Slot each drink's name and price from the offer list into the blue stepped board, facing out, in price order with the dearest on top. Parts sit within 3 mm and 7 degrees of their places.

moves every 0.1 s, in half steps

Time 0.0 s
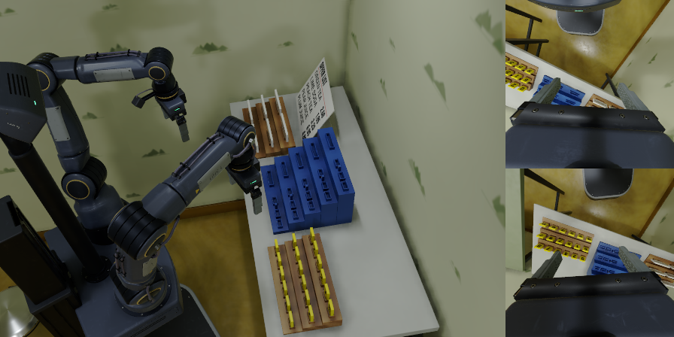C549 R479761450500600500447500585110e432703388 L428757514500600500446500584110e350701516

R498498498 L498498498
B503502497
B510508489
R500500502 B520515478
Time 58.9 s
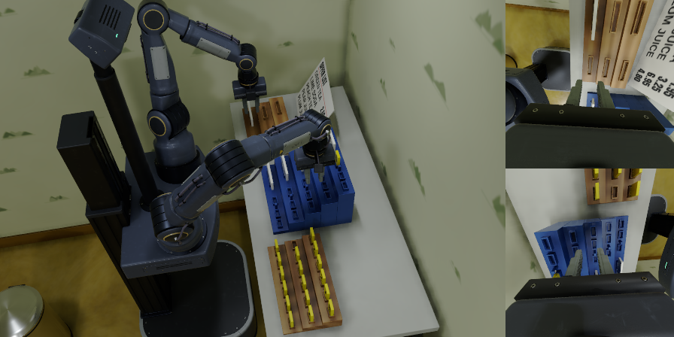C549 R526798489500600500401500487028e474714438 L480803578499600500599501514028e415701577

R436546435
R436546433
R438548433500498500500
R438548433
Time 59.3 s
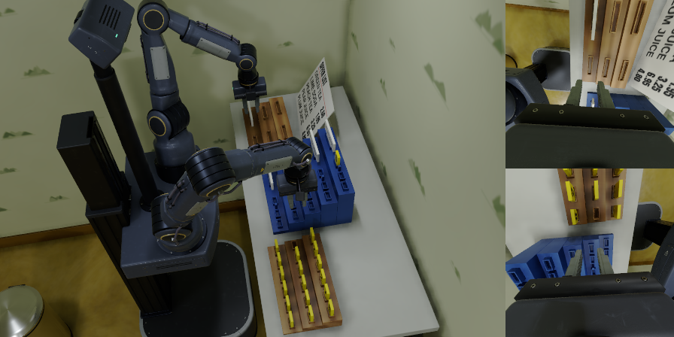C549 R515808476500600500401500486028e464710430 L480803578499600500599501514028e415701577

R440546435
R438550435
R440548439
R447550446
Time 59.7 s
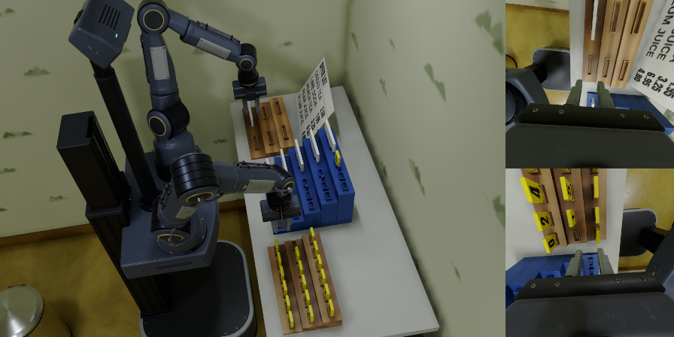C549 R500820461500600500401500486028e456708425 L480803578499600500599501514028e415701577

R466548466
R484542484
R493528495
R498514498
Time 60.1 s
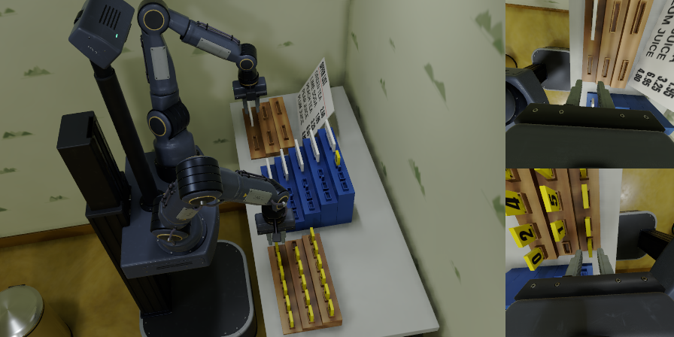C549 R497827457500600500401500486028e459709424 L480803578499600500599501514028e415701577

hold
hold
hold
R498514500
R498530500
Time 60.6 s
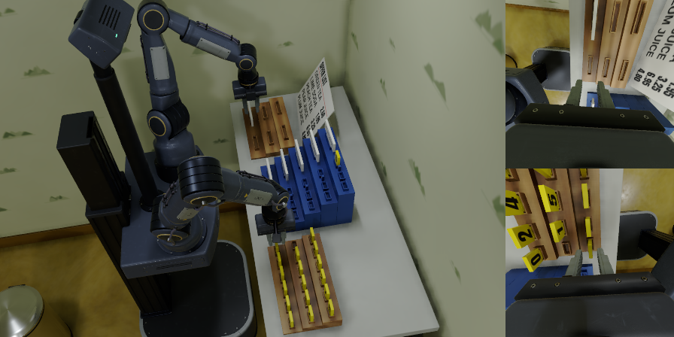C549 R497829457500600500401500486028e461710424 L480803578499600500599501514028e415701577

R498534500
R498528502
R496520500
R498514500
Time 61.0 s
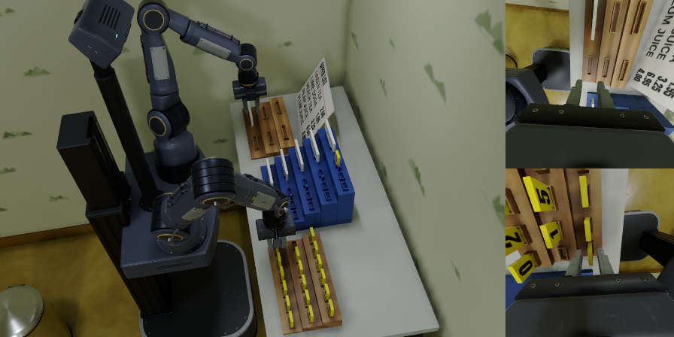C549 R497836458500600500401500486028e466713425 L480803578499600500599501514028e415701577

R498508500
hold
hold
hold
R498500500500500500472
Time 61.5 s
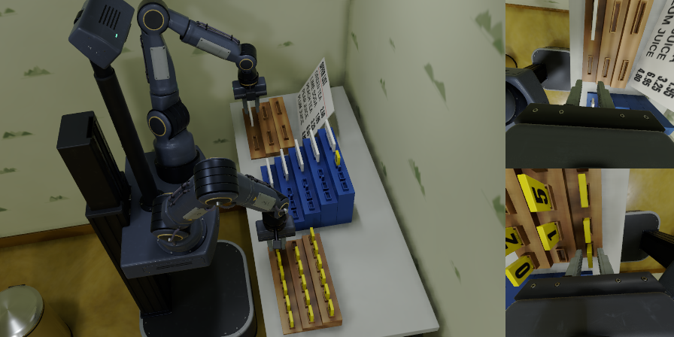C549 R497837458500600500401500486028e468713426 L480803578499600500599501514028e415701577

hold
hold
hold
hold
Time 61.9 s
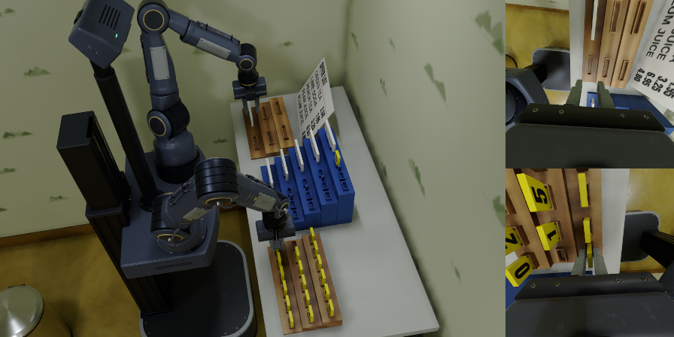C549 R497837458500600500401500486014e468713426 L480803578499600500599501514028e415701577

hold
hold
hold
R500488498
R500470500
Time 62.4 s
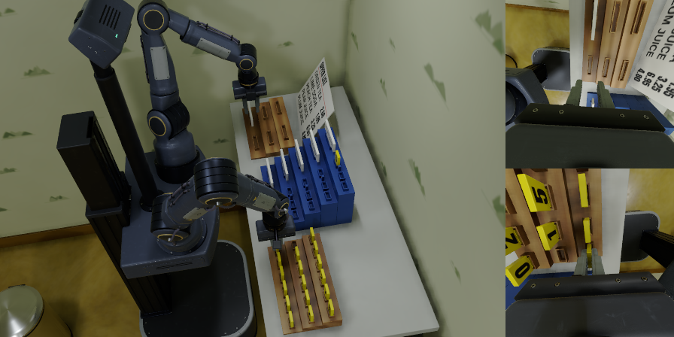C549 R497837458500600500401500486007e467713425 L480803578499600500599501514028e415701577

R505448505
R513430511
R529426525
R549434541
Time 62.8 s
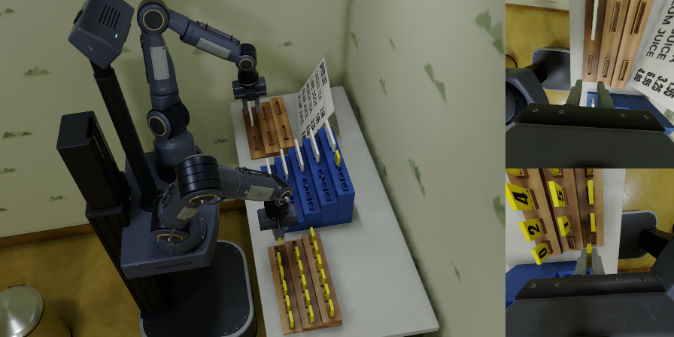C549 R501823460500600500401500486007e458709424 L480803578499600500599501514028e415701577

R566440551
R569446554
R571448558
R571448556
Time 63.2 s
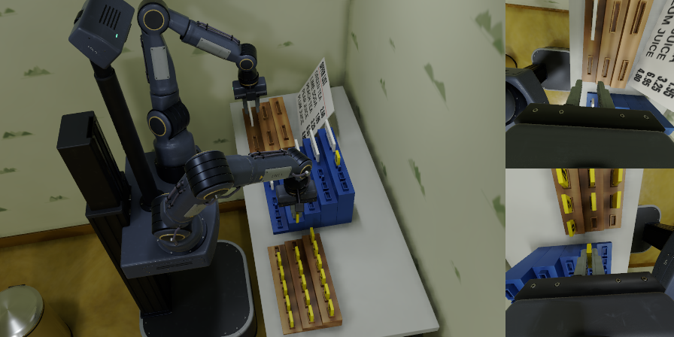C549 R514812470500600500401500486007e465711429 L480803578499600500599501514028e415701577

R571448556
R571448556
R571448556
R571448556
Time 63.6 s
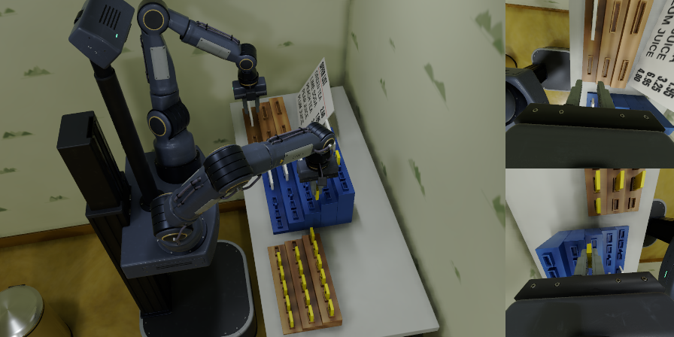C549 R529801482500600500401500486007e475715436 L480803578499600500599501514028e415701577

R571448556
R569450554
R560464547
R547490537
